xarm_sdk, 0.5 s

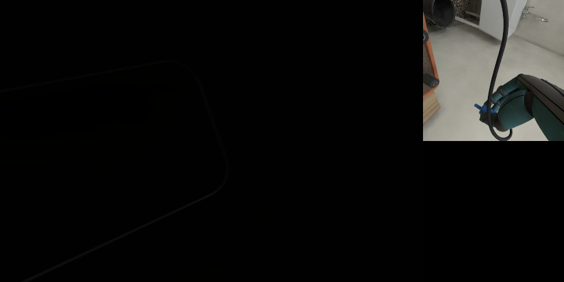R 733 286 1063, 89 -8 -44, 8 100 -2, 7, tips 13 27 104, 18 47 106, 3 48 105. Base. Camera -14 125 1544, 71 -32 -63, -41 -91 0
arm.set_servo_cartesian([732.6, 286.1, 1063.0, -177.0, 63.6, 178.3])
arm.set_gripper_position(78)
arm.move_thumb(13.5, 27.3, 104.2)
arm.move_index(18.2, 46.9, 105.5)
arm.move_middle(3.2, 47.6, 104.9)
base.move(0.0, 0.0, 0.0)

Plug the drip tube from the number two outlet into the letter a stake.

arm.set_servo_cartesian([731.9, 285.1, 1007.6, -176.9, 65.9, 187.7])
arm.set_gripper_position(0)
arm.move_thumb(15.4, 44.0, 98.3)
arm.move_index(17.0, 35.1, 100.6)
arm.move_middle(3.8, 42.0, 102.1)
base.move(-0.2, 0.1, 0.0)
